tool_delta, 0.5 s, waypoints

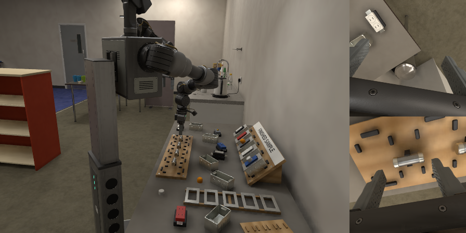R 56 534 1441, 0 100 0, -14 0 -99, 70. L -44 301 1779, 0 100 0, -54 0 84, 110. Base. Camera 619, 1 29 96, 100 -2 0

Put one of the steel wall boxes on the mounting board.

R500500500500500500500 L500499500 B500500444
